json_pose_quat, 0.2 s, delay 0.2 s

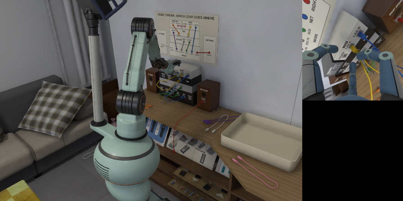R 586 217 278, 82 1 -57, -57 -3 -82, 41, tips 0 -47 140, 16 10 133, -16 10 132. Base. Camera -715 -866 923, 61 65 -45, 70 -71 -7
{"arm": {"position": [0.586, 0.217, 0.278], "rotation": [0.326, -0.639, 0.615, -0.327], "gripper": 0.041, "thumb": [0.000, -0.047, 0.140], "index": [0.016, 0.010, 0.133], "middle": [-0.016, 0.010, 0.132]}, "base": [0.000, 0.000, 0.000]}

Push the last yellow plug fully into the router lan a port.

{"arm": {"position": [0.594, 0.223, 0.264], "rotation": [0.329, -0.628, 0.626, -0.324], "index": [0.017, 0.010, 0.133], "middle": [-0.017, 0.010, 0.132]}}
